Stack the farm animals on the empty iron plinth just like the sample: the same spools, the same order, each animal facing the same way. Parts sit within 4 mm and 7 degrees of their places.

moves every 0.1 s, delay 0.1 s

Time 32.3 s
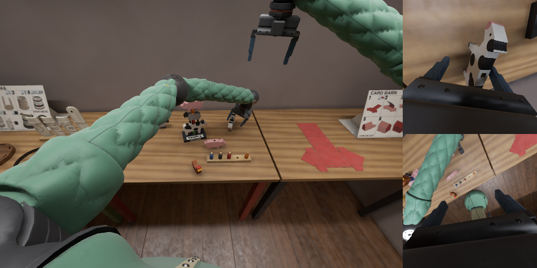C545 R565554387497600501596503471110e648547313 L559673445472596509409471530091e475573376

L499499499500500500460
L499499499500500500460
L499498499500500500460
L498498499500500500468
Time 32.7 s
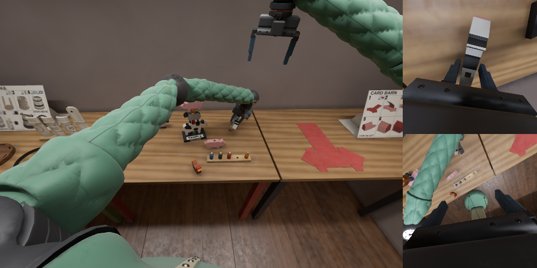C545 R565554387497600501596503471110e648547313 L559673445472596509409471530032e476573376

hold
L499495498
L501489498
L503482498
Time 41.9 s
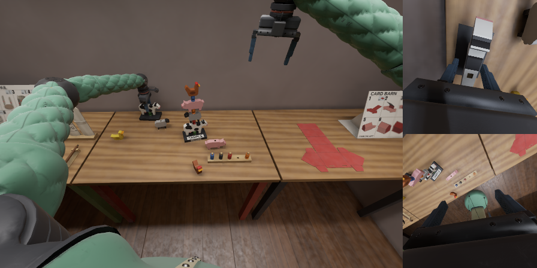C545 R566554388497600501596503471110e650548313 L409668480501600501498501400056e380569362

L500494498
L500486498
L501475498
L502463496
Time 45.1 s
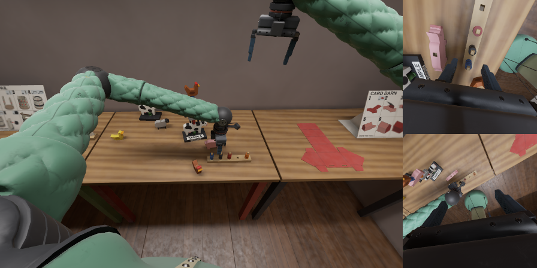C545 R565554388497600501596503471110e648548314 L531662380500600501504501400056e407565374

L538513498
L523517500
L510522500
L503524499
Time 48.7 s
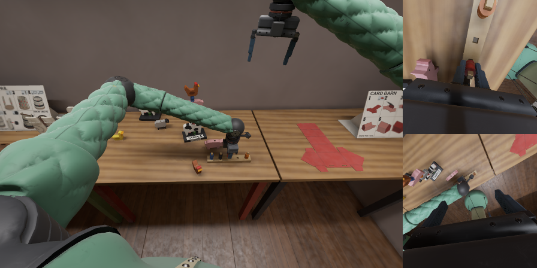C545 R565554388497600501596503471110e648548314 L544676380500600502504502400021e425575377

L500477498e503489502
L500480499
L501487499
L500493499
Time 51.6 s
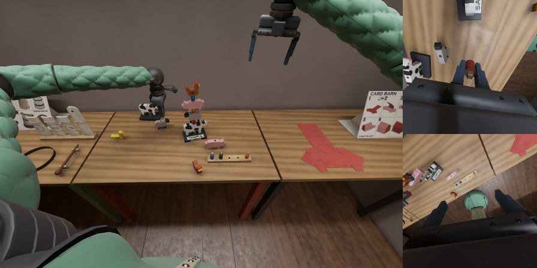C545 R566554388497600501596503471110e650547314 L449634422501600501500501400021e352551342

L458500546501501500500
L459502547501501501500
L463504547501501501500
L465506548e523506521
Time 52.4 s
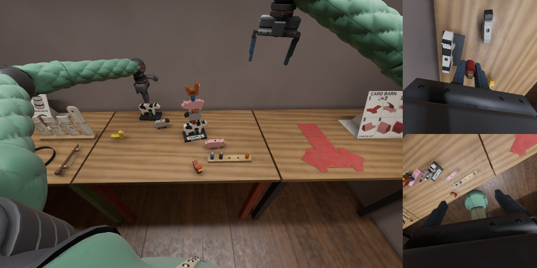C545 R566554388497600501596503471110e650548313 L416640464501600501498501400021e360554349

L484512537
L491512525
L497509513
L500507505
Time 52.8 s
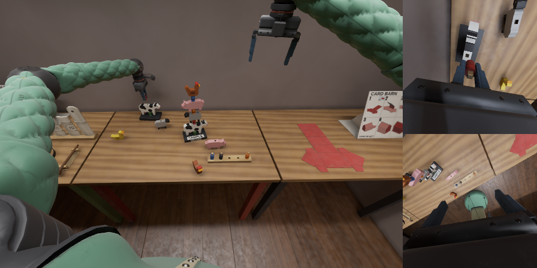C545 R566554388497600501596503471110e650548313 L409646479501600501498502400021e372559357

L501505502
L501502500
hold
hold
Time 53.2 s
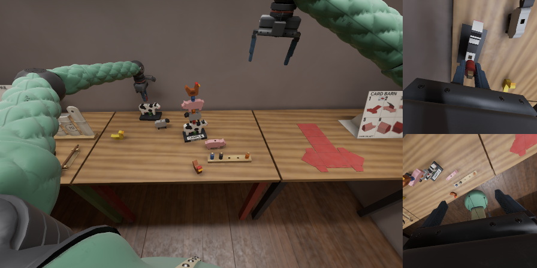C545 R566554388497600501596503471110e650548313 L409649480500600502498502400021e374561359

L501498498
hold
L501497498
L502497497
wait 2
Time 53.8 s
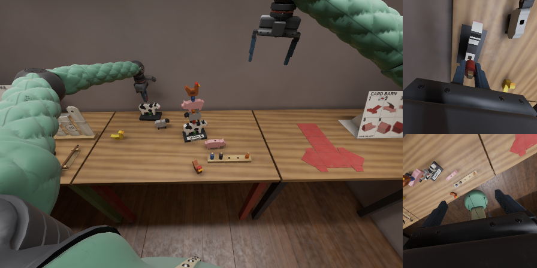C545 R566554388497600501596503471110e650548313 L409649480500600502498502400021e374561359

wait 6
L500501499500501500500
L500504499
L501506499
L500506498
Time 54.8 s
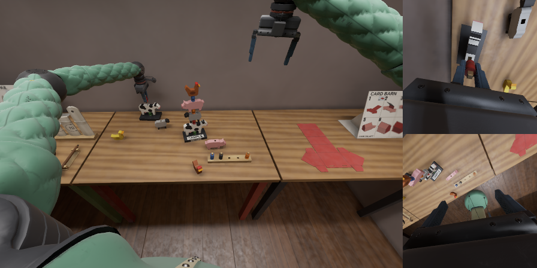C545 R566554388497600501596503471110e650548313 L409651480501600502497502400021e374561359

L500505498
L500503498
L501501499
L501500499
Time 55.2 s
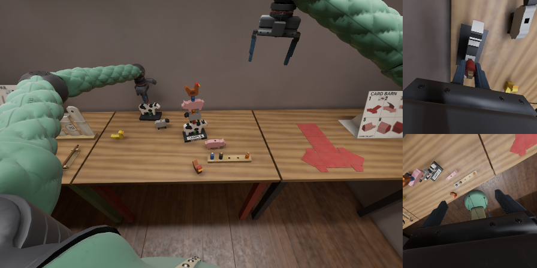C545 R566554388497600501596503471110e650548313 L409654480501600502497502400021e375563359

L501500498
L501501498e516505509
L501501498
L501500499
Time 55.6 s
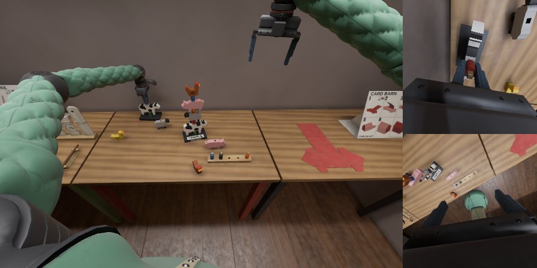C545 R566554388497600501596503471110e650548313 L409655480501600502497502400021e375563360

L501502498
L501503498
L500503499
L500502499
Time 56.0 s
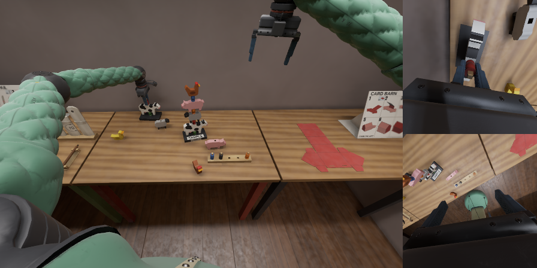C545 R566554388497600501596503471110e650548313 L409657480501600502497502400021e376564360

L501501498
hold
L501499498
hold
hold
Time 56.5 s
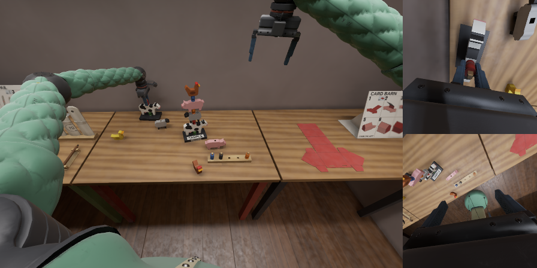C545 R566554388497600501596503471110e650548313 L409658480500600502497502400021e376564360

L501499498500500500535
hold
hold
hold
hold
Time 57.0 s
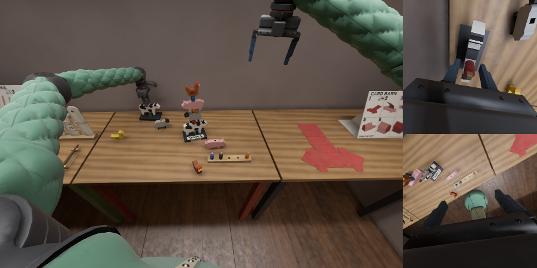C545 R566554388497600501596503471110e650548313 L409658480500600502497502400055e376564360

L500497498
L500494498
L500488499
L501478499
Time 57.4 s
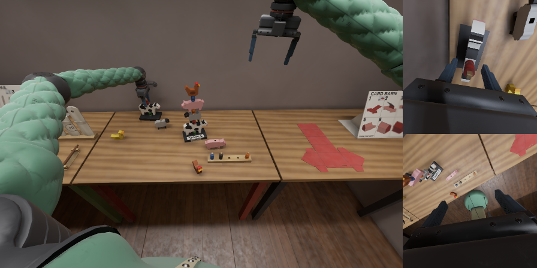C545 R566554388497600501596503471110e650548313 L409657480501600502497502400056e376564360

L501468498
L504465495500499500500e506491504
L509469490500497500500e504491503
L518478482500496500500e501492501
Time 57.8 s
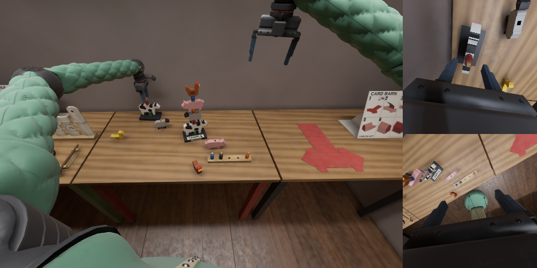C545 R566554388497600501596503471110e650548313 L410645479501600502498502400056e373559358

L525486473500493500500
L530498467499491500500
L533511464499490500500
L533523463500489500500
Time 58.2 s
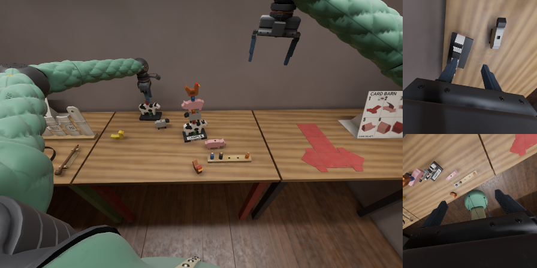C545 R566554388497600501596503471110e650548313 L421642468500600502509502400056e367555355

L531532463500488500500e503511502
L527535466499490500500e507512505
L522533471499493499500e507514504
L515525479500496499500e508515506
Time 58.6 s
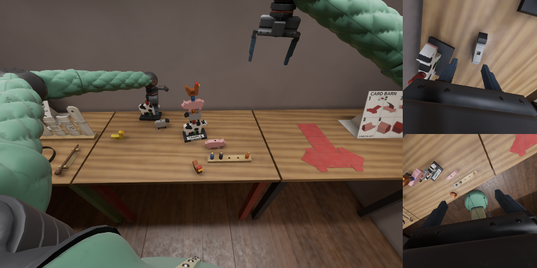C545 R566554388497600501596503471110e650548313 L434656454499600502524502403056e364558352

L508517487e508510505
L503510493
L502505497
L501504497
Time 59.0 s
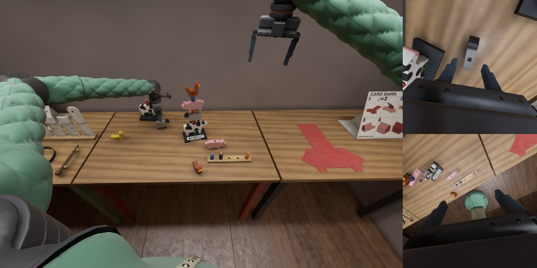C545 R566555388497600501596503471110e650548313 L436665449500600502527502404056e364562352

hold
L501498499
hold
hold
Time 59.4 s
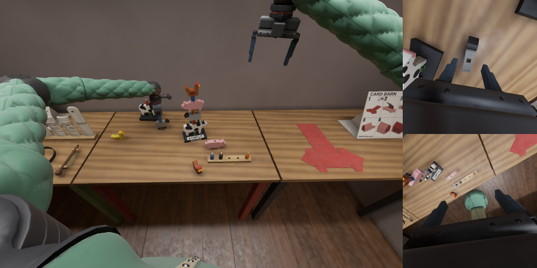C545 R566555388497600501596503471110e650548313 L437666449500600502527502404056e364562352

hold
hold
L500497499
hold
L500498499
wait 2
L501503499
L501509500
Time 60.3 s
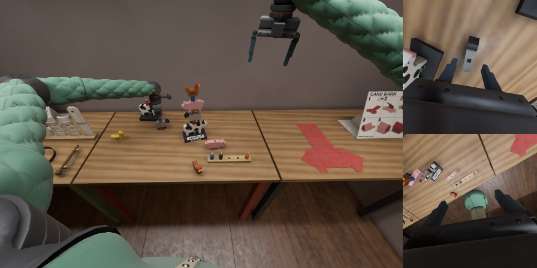C545 R566555388497600501596503471110e650548313 L437665449500600502527502404056e364562352

L500516500
L500519500
L500519499
L501515500e515510510
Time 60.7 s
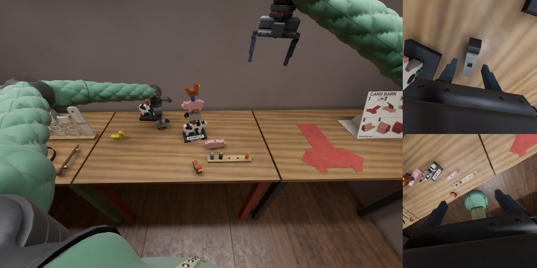C545 R566555388497600501596503471110e650548313 L436672450500600502527501404056e366566353

L500512499
L501508499
L500505498
L501502498
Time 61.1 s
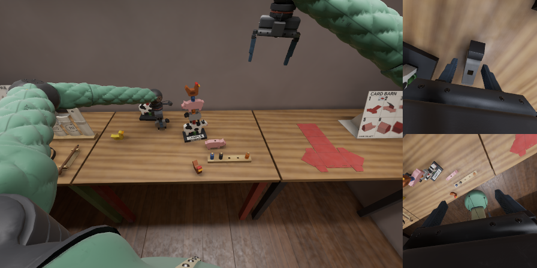C545 R566554388497600501596503471110e650548313 L436678450500600502527502404056e368567354

hold
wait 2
L500498499500500500460
L500498499500500500460
L500498498500500500460
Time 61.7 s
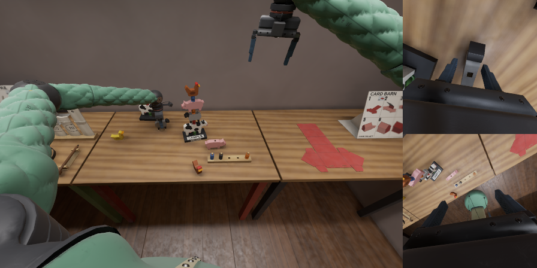C545 R566555388497600501596503471110e650548313 L436679450500600502527502404056e368568354

L501498498500500500460
L501498499500500500474
hold
L500495499
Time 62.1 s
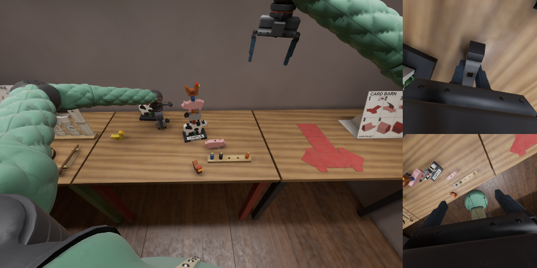C545 R566554388497600501596503471110e650548313 L437680450500600502527501404024e368568354

L500489498
L501481498
L501475498
L500474498
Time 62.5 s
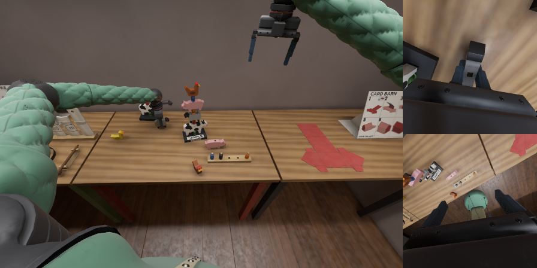C545 R566555388497600501596503471110e650548313 L437676450500600502527501404024e367567354

L500479498e505495504
L501486499e508497506
L501493499
hold
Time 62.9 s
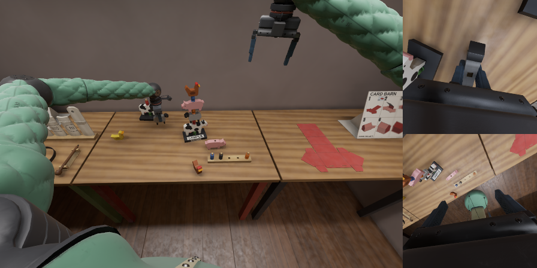C545 R566555388497600501596503471110e650548313 L437668450500600502527502404024e365563353

L500498499
hold
L499495500500498501500
L496490503500495501500
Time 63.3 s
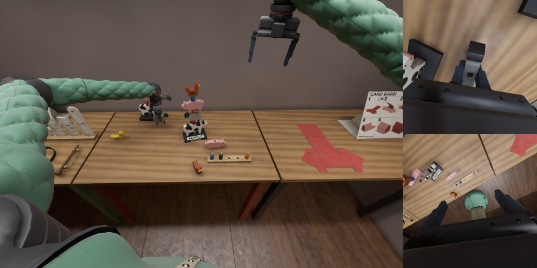C545 R566555388497600501596503471110e650548313 L436668450500600501527501404024e365563353

L493485506500488500500
L490480508500476500500
L490478508500467500500e507497506
L490478507500463500500e507495506
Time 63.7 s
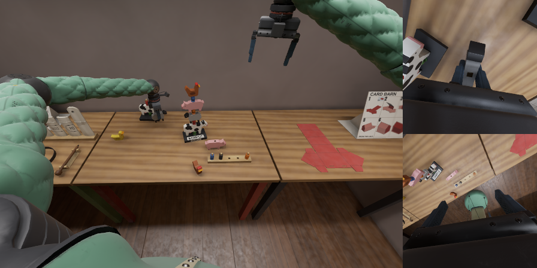C545 R566555388497600501596503471110e650548313 L433663453500600501545501411024e364562352

L491479505500462500500e507496506
L491480505500462501500
L490480506500462501500
L490480506500462500500
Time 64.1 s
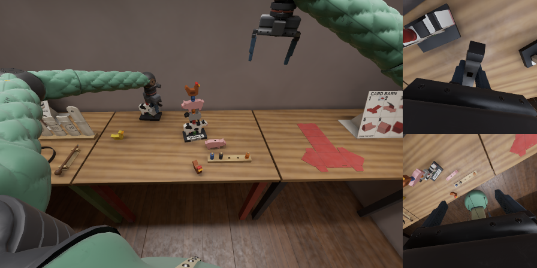C545 R566554388497600501596503471110e650548313 L428654457499600501586501449024e363558352

L491481505501462500500e507497506
L491481505500462500500e508494506
L491481505500462500500
L491481505500462501500
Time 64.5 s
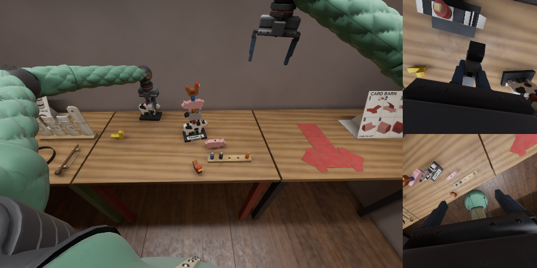C545 R566554388497600501596503471110e650548313 L423647460499600500600501504024e362555351

L489483506500462501500
L487483508500462500500e509499508
L487486510501462500500e512498509
L488488511501462501500e514500511
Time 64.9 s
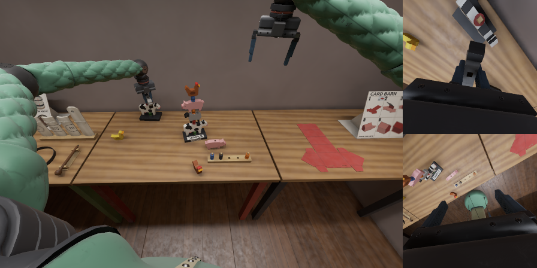C545 R566555388497600501596503471110e650548313 L417640463499600499581502558024e362553350

L488489513500461500500e516502512
L489492513500463500500e518503514
L488496515501465501500e520504515
L487500517501468501500e523506517
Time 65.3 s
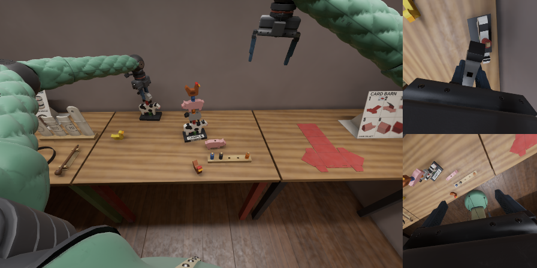C545 R566554388497600501596503471110e650548313 L411637468499600498537502593024e364552352

L488503515500477500500
L493505510500489500500
L496505504501497500500
L499503500
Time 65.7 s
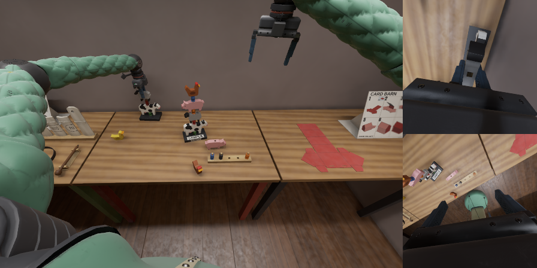C545 R566555388497600501596503471110e650548313 L406639474499600498503502600024e369553355

L499501498
hold
L501498499
hold
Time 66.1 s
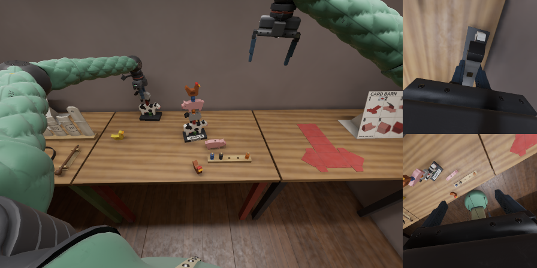C545 R566554388497600501596503471110e650548313 L405640474500600499503501600024e369554355

hold
hold
hold
hold
hold
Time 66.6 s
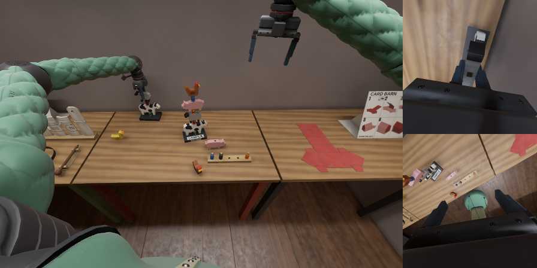C545 R566555388497600501596503471110e650548313 L405641474500600498503502600024e369554356

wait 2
L501499503
L501500508
L501501510
L501501509
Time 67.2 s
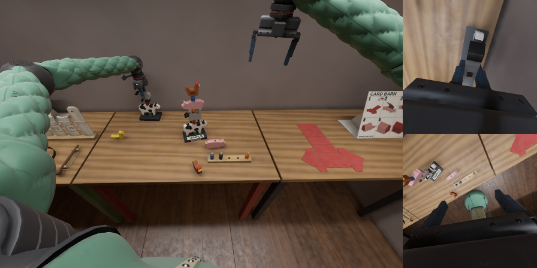C545 R566555388497600501596503471110e650548313 L406641476500600498503502600024e371555357

L501501505
L501500502
L500501500
L500501499
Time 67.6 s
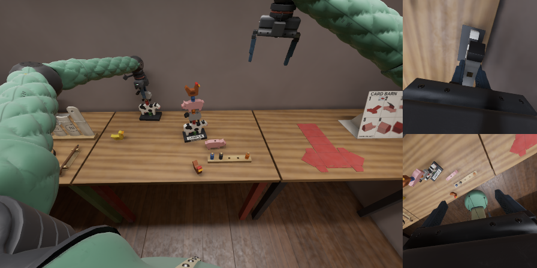C545 R566555388497600501596503471110e650548313 L406643480500600498503502600024e374556359

L500501498
L501501498
L501501498
L501500499
